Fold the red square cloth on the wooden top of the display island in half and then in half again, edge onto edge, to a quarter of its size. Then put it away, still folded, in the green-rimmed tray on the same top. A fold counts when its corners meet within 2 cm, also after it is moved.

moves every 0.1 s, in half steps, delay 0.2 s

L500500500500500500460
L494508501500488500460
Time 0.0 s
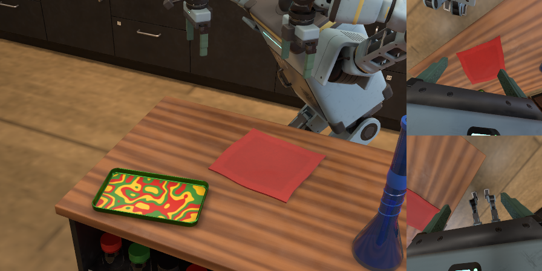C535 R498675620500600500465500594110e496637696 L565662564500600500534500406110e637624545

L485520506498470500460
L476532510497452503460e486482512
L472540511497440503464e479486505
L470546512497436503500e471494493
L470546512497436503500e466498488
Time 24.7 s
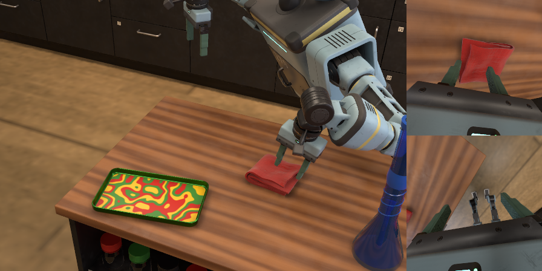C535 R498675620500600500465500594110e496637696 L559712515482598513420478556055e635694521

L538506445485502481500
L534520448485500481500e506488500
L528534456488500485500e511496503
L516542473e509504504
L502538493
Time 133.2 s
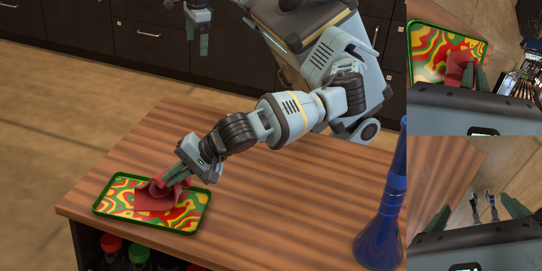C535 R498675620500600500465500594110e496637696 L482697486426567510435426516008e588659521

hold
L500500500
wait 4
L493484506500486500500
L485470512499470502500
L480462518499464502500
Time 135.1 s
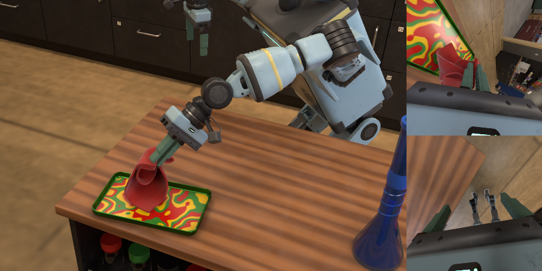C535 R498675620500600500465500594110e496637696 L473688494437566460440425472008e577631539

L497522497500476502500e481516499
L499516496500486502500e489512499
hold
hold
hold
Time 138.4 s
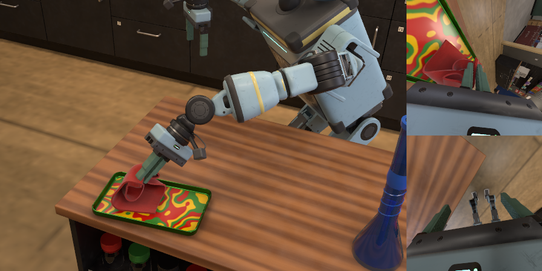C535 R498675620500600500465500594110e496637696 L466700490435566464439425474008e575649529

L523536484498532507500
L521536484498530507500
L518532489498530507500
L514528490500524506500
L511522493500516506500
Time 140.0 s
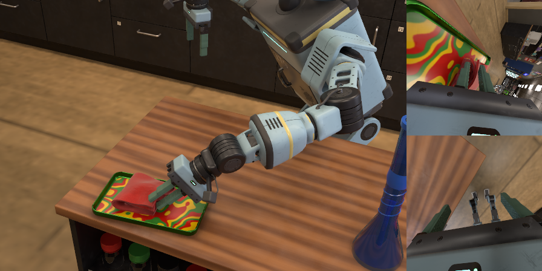C535 R498675620500600500465500594110e496637696 L473712485421560489440420497020e587668519

L499486496500500500500
L503482495
L505482495
L503486497
hold
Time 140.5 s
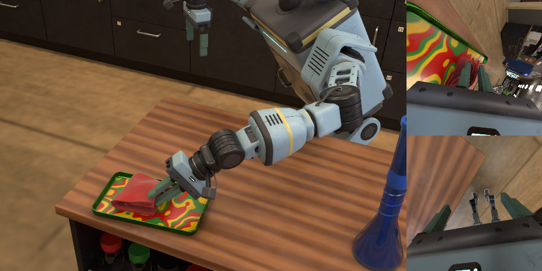C535 R498675620500600500465500594110e496637696 L473708484421561489439421497017e587666520

L500496500500500500503
hold
hold
L500500500500500500497
hold
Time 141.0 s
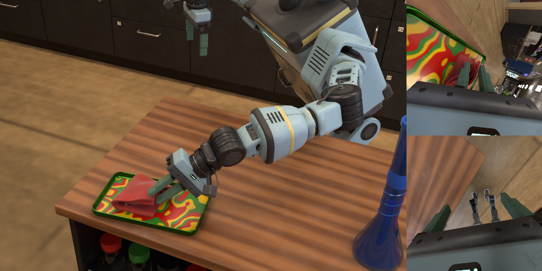C535 R498675620500600500465500594110e496637696 L473707484421561489439421497020e587666520

L500500500500500500490
hold
L500500500500500500509
hold
hold
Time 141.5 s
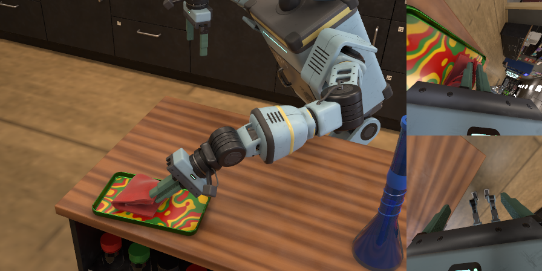C535 R498675620500600500465500594110e496637696 L473707484421561489439421497013e587666520

hold
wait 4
L506500500498500500507
L512498499498500500509
L516498498
L520500499
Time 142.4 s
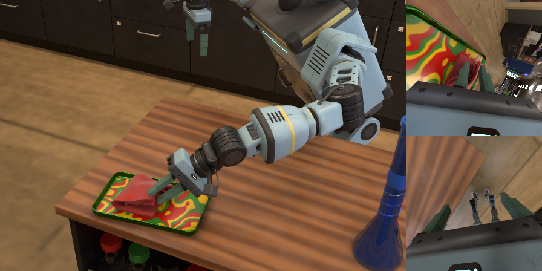C535 R498675620500600500465500594110e496637696 L474707484421560489439421498028e587666519

L528498497
L534496497
L533496493e535508493
L527496493
L515498496
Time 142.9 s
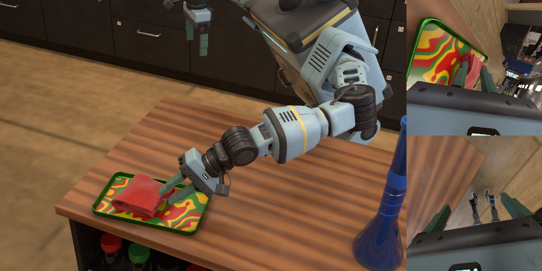C535 R498675620500600500465500594110e496637696 L481706483421560488440420498028e596666518

hold
hold
hold
L500500500500500500540
L500500500500500500540
L500500500500500500540
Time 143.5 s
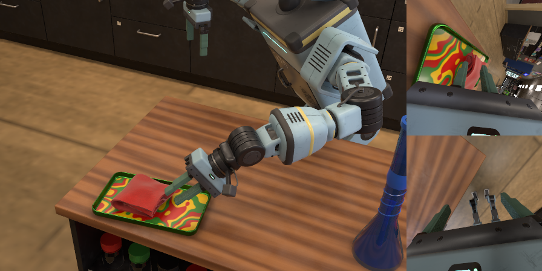C535 R498675620500600500465500594110e496637696 L484706483421560488439421498028e598666517

L500500500500500502528
hold
hold
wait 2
L505498521
L511498543501502498500
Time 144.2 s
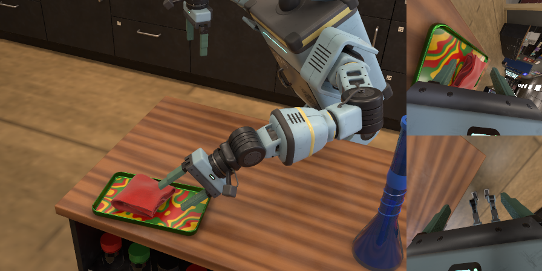C535 R498675620500600500465500594110e496637696 L484706483421560489440420498075e598667517

L513496552
L512496548
L507498529
L502500510
hold
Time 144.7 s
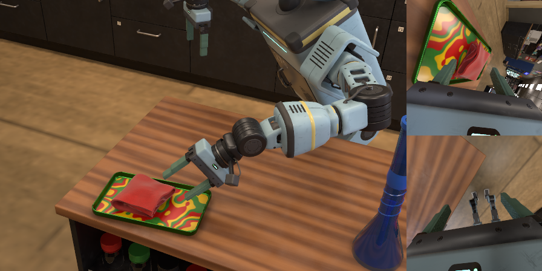C535 R498675620500600500465500594110e496637696 L486705493421561489439421498075e604664517

hold
L491504490502510500469
L482510480501520498500
L479514474501524498500
L477512475503524497500
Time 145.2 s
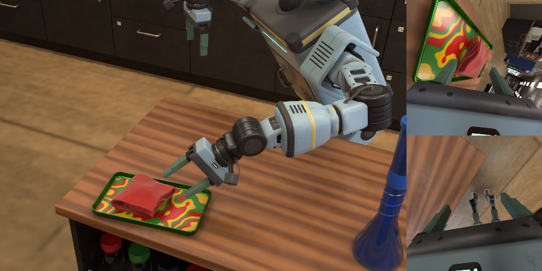C535 R498675620500600500465500594110e496637696 L485706492421561494439421500064e603665517

L479510476503524497500
L480510478502524500500
L480510478502524500500
L480510480501524498500
L486506487502516500500
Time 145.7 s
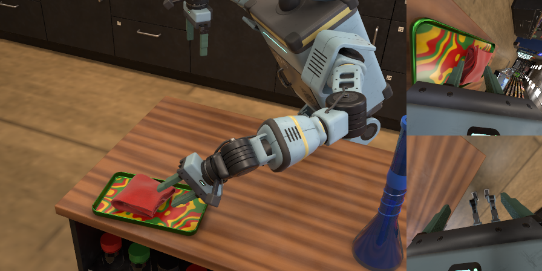C535 R498675620500600500465500594110e496637696 L480709486423562514439422512044e590670518

hold
hold
L502500500
hold
L494510500500498498500
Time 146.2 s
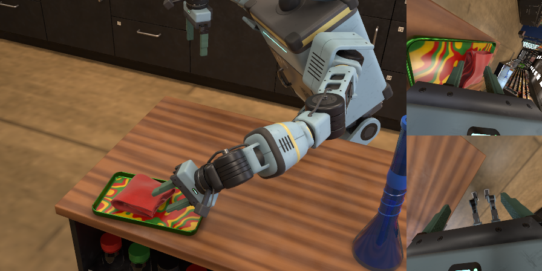C535 R498675620500600500465500594110e496637696 L477709484424562522441421517044e578674521

L487518499498498499500
L482520503
L480514503
L482506503500498500500
L485502504
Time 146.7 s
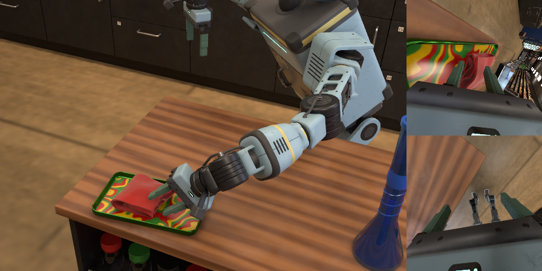C535 R498675620500600500465500594110e496637696 L474713484425562521440422517044e574675523

L486500503
L486500503
L488496503
L490494502
L494494501
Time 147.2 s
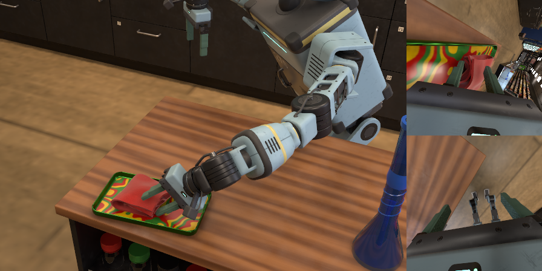C535 R498675620500600500465500594110e496637696 L471713485425563520440422517044e570676525

hold
hold
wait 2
L500500500500502500493
L500498500502502500486
L500500500
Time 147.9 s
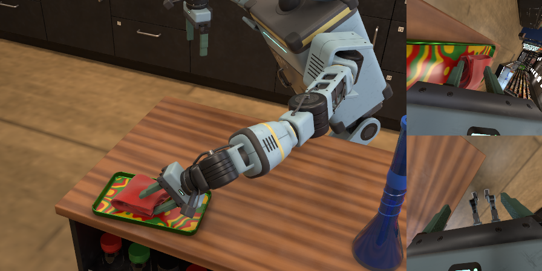C535 R498675620500600500465500594110e496637696 L470712485425562520440422517039e568676526

L502502500500500500493
L504502499
L504502499500500500493
L504502499
L504502499500500500495
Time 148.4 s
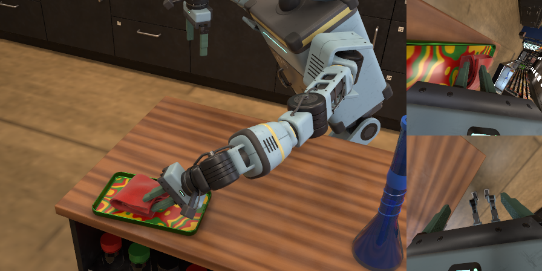C535 R498675620500600500465500594110e496637696 L470712485425562521440422517016e568676526

L504502499
L504502499500500500494
L503502497500500500494
hold
L502500500
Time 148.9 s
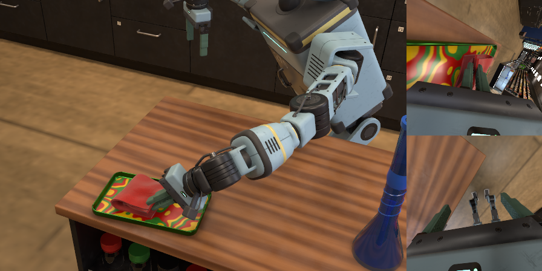C535 R498675620500600500465500594110e496637696 L471713485425562521440422517008e569676525

hold
L502500500
hold
hold
L502492500
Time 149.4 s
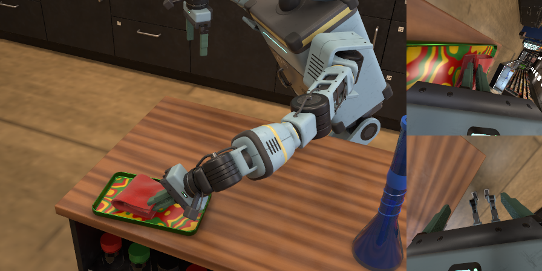C535 R498675620500600500465500594110e496637696 L471713485425562521440422517008e570676525

L506484499500500502500
L511480495
L515480494
L517484494
L517490494
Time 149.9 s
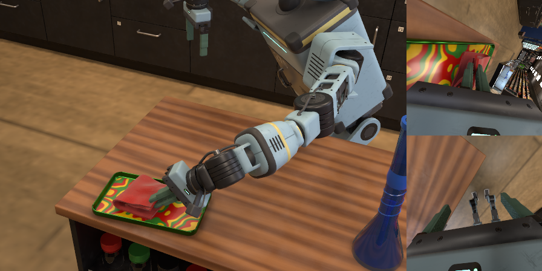C535 R498675620500600500465500594110e496637696 L473710484424562521441421517008e572675524

L511496495
L504498499
hold
hold
hold
hold
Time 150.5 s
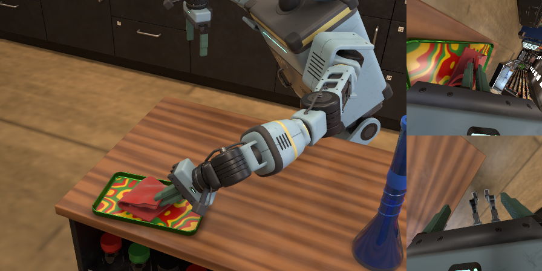C535 R498675620500600500465500594110e496637696 L476708483424562521440421517008e575673523

hold
L506502500500490500500
L515502500500480500500
L523502500500474500500e570490476
L523502502500472500500
L522502505500472502500
L523500509500472502500
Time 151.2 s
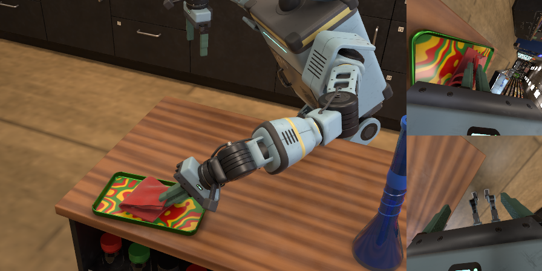C535 R498675620500600500465500594110e496637696 L480709483422563507438422506008e589671518

L523500509500472502500
L523500509502474501500
L521502509502476500500
L517502508502480500500
L512502505502488500500
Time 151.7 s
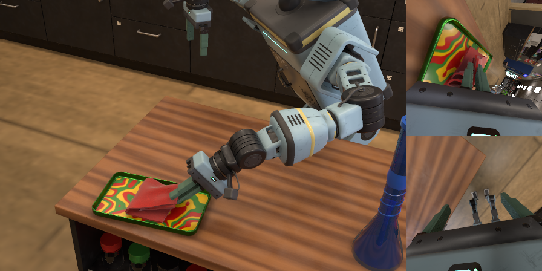C535 R498675620500600500465500594110e496637696 L485709485422562490439422492008e599666517

hold
hold
hold
hold
L491500488498506500500
L480502478498514500500
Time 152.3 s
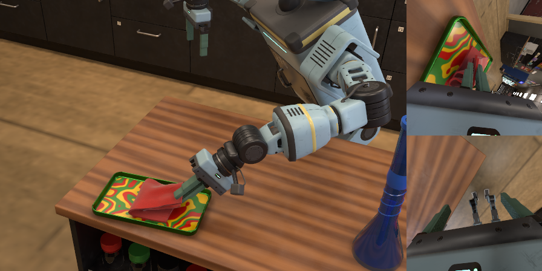C535 R498675620500600500465500594110e496637696 L487710486423562484439422487008e602663518

L476510477500518498500
L477516481500518500500
L482518488500514500500
L490518494500508500518
L494512501500504500500
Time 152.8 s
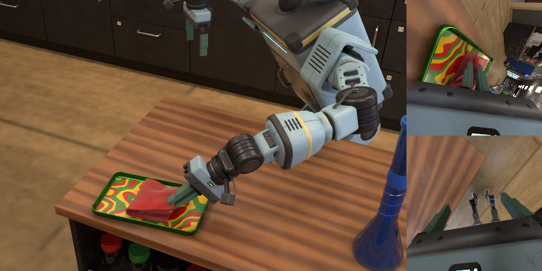C535 R498675620500600500465500594110e496637696 L482712481422562494438422496008e593669518

hold
L500500500
hold
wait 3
L508496500500502500507
L515494502500504500519
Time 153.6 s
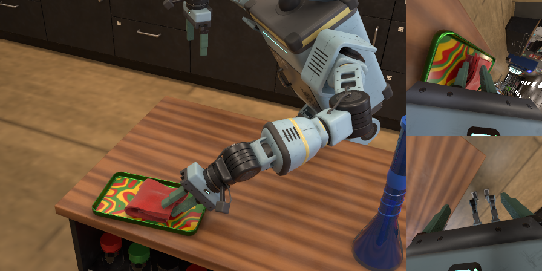C535 R498675620500600500465500594110e496637696 L481714481422562497438422497026e592670518

L521490503500508500500
L522486505500512500511
L522484505500512500500
L520486507500512500500
L514492505500508500500
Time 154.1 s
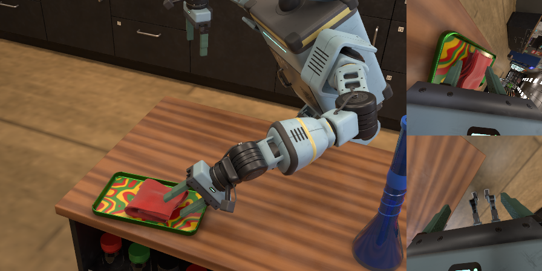C535 R498675620500600500465500594110e496637696 L486711482422562502438422502056e597670517

L504496501
hold
hold
L496502499501510504488
L493504498502520510478
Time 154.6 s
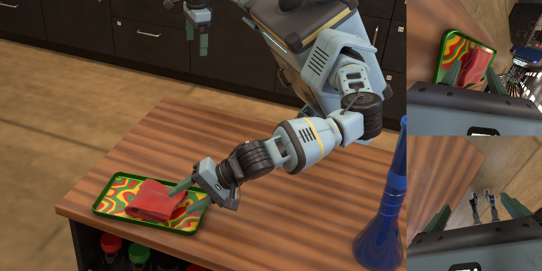C535 R498675620500600500465500594110e496637696 L488710483422562505438422504056e598670517

L490508494503524512500
L488506495501522512493
L485506500
L484504502500504502500
L483502504
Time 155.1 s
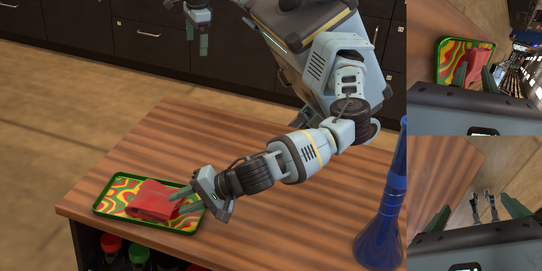C535 R498675620500600500465500594110e496637696 L486710482419555520447416513032e593675517

L485506504
L486506503
L490502501
L494500501
hold
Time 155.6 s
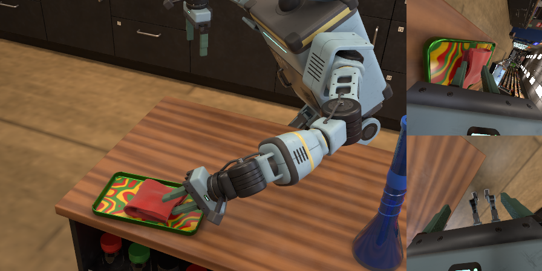C535 R498675620500600500465500594110e496637696 L482711483419554521447416513032e588676518

L500500500
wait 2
L498502499500500502494
L498502499500498502487
L500504498
L501504498500500500493
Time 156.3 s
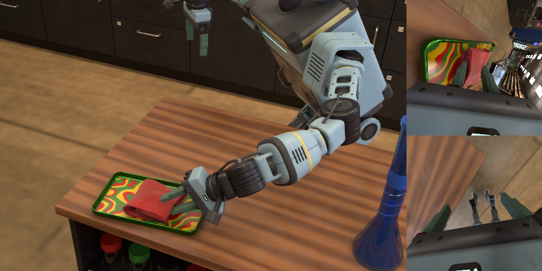C535 R498675620500600500465500594110e496637696 L481712483418554521448416513026e587676519

hold
L502504500500500500494
L504504499500500500494
L504504499
L502504500
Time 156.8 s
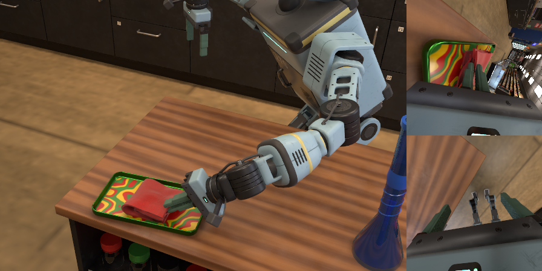C535 R498675620500600500465500594110e496637696 L481712483418554520448416513005e587676518

L502502500
hold
hold
hold
L500494500
L500488502
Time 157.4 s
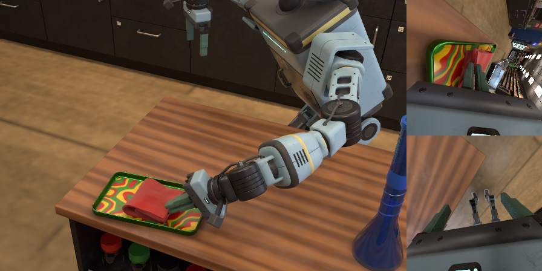C535 R498675620500600500465500594110e496637696 L482713482418554520448416513005e587677518

L500482502
L500480502
L499486502
hold
hold
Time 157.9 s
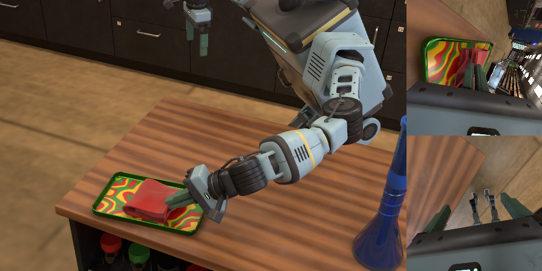C535 R498675620500600500465500594110e496637696 L482709483418554520448416513005e588675518

hold
L494484500499496494500
L483468498498492490500
L474458503497490488500e476474510
L470458504497486488500
L466458503498484490500
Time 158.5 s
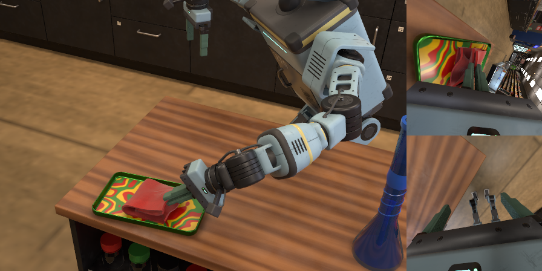C535 R498675620500600500465500594110e496637696 L479705483420558517443418512005e585671519

L464462503498484490500
L460468506500484492500
L462476506500486492500
L478486502
hold
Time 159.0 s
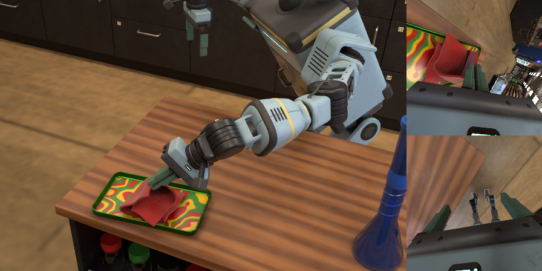C535 R498675620500600500465500594110e496637696 L470695484424565505435424504004e574663525

hold
hold
L498500500
hold
hold
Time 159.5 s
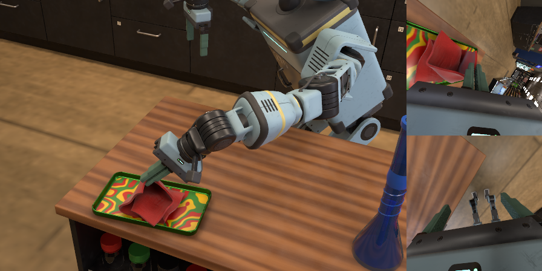C535 R498675620500600500465500594110e496637696 L468694484425566503434425503004e573663525

hold
L502502500
L512510497499504504500
L521520493500508508500
L528532489502512510500
L528540489503514512500
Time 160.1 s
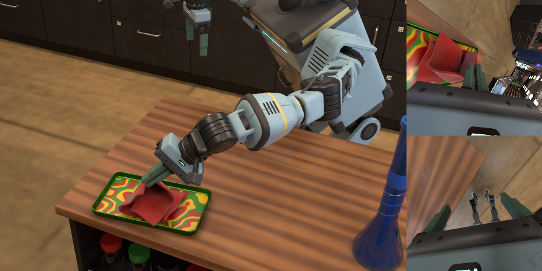C535 R498675620500600500465500594110e496637696 L470696484423564505436423505004e576664524

L527544491501514512500
L523542492501512510500
L513526495501508506500
hold
hold
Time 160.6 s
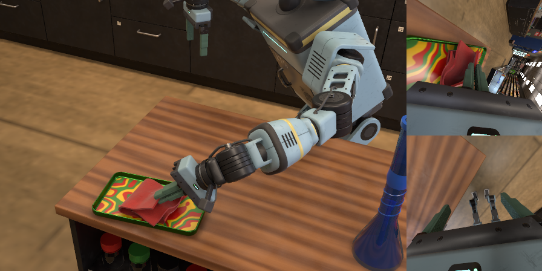C535 R498675620500600500465500594110e496637696 L476706481419557515444418510004e581673520

hold
hold
L500502500
L498506500499500496500
L496510501498498492500
L494510501498496492500
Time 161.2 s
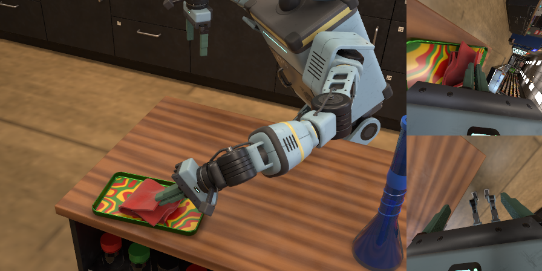C535 R498675620500600500465500594110e496637696 L476706481419557515444418511004e581673520

L494510501498496492500
L494510501498498492500
L494510501500498492500
L495512503500498494500
L495512503499498494500
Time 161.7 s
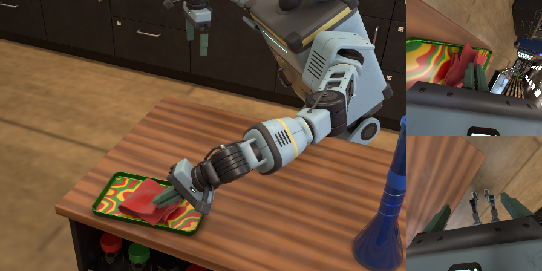C535 R498675620500600500465500594110e496637696 L475709482424564512437423510004e577672522

L496510501499498494500
L498510500
L500512500
L500514500
L500512500
